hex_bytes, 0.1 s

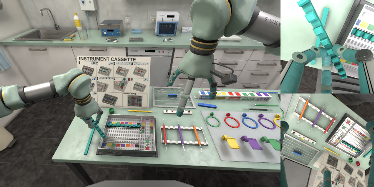R 153 276 314, 0 100 0, -100 0 0, 142, tips 0 -82 147, 71 41 147, -71 41 147. L -219 492 362, 0 100 0, 69 0 73, 7, tips 0 19 147, 7 -5 145, -5 -5 146. Base. Head 0 40. Camera 571, 0 65 76, 100 0 0

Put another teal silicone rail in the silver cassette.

8008008008008008000008008008008008008008008008007578398017F67E9724FFF800800800800800800800800800800800800800800
